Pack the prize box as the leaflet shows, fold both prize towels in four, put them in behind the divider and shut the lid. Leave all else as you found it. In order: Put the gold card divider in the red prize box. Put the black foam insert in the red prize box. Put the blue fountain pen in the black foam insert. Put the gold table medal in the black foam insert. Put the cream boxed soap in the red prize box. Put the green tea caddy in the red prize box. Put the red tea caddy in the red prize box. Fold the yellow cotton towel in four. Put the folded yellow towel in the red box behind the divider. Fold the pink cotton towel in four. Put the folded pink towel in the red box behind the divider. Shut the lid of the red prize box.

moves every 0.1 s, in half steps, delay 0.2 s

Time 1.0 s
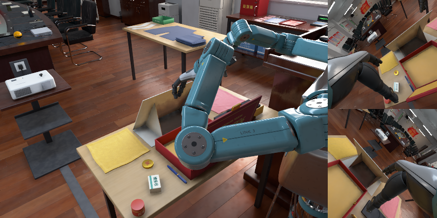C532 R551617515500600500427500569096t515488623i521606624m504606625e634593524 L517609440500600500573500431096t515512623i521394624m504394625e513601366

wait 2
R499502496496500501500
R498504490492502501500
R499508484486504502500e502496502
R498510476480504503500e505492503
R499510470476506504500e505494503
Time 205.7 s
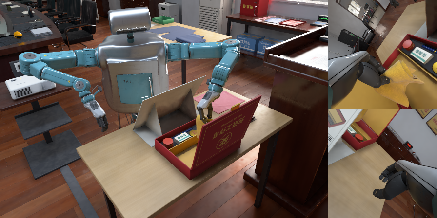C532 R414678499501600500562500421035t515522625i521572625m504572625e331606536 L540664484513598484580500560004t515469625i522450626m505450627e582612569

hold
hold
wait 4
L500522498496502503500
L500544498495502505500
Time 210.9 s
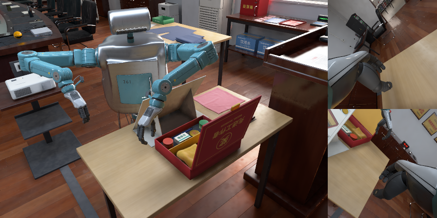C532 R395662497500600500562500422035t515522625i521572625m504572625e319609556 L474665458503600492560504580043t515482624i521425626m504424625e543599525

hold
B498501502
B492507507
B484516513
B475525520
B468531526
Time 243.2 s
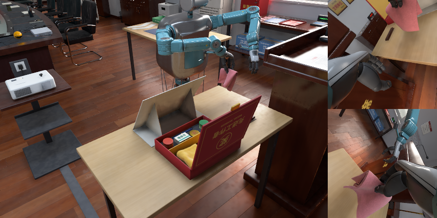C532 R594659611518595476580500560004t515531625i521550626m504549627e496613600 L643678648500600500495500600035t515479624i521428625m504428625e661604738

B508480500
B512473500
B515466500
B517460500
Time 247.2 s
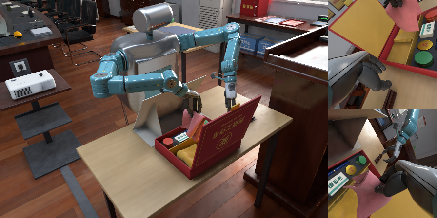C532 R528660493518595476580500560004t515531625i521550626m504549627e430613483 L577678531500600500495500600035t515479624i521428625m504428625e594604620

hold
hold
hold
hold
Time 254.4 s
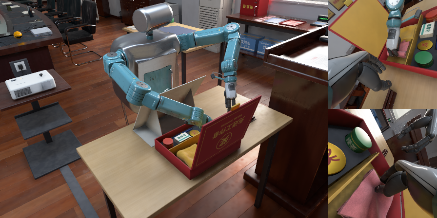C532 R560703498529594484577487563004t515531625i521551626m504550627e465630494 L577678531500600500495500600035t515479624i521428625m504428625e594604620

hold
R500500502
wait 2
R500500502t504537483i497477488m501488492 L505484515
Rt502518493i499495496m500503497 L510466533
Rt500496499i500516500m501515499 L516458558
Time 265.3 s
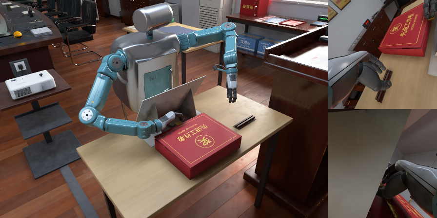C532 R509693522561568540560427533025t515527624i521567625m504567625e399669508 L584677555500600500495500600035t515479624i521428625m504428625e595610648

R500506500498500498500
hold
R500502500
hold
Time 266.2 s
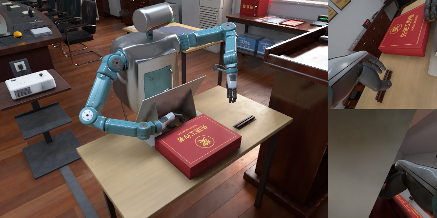C532 R509694521562568539559427535027t515527624i521568625m504568625e399669509 L584677555500600500495500600035t515479624i521428625m504428625e595610648

R461484476
R465468476
R469452475
R474440476500500500500e473458482
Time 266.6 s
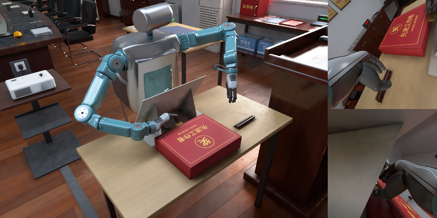C532 R501690517562568539559427535035t515522624i521572625m504572625e392665509 L584677555500600500495500600035t515479624i521428625m504428625e595610648

R474438476e473454482
R474438476
R474440476
R478450479
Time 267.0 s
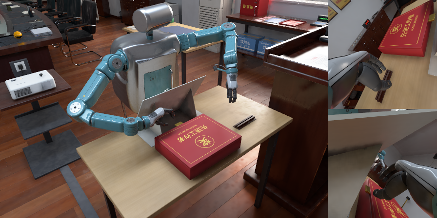C532 R495678511562569539559427535035t515522624i521572625m504572625e387656506 L584677555500600500495500600035t515479624i521428625m504428625e595610648

R483464485
R491480493
hold
hold
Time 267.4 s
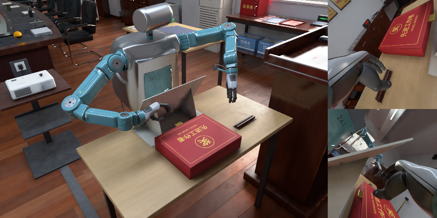C532 R492670508562569539559427535035t515522624i521572625m504572625e384651505 L584677555500600500495500600035t515479624i521428625m504428625e595610648

hold
hold
hold
hold
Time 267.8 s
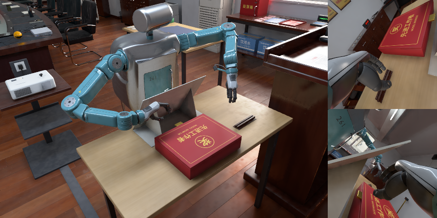C532 R492669508562568539559427535035t515522624i521572625m504572625e384651505 L584677555500600500495500600035t515479624i521428625m504428625e595610648

hold
hold
hold
hold
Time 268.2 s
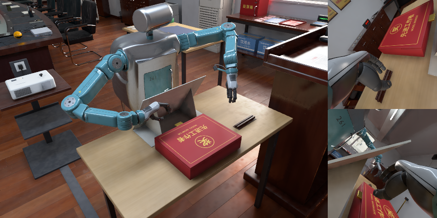C532 R492670508562568539559427535035t515522624i521572625m504572625e384651505 L584677555500600500495500600035t515479624i521428625m504428625e595610648

done
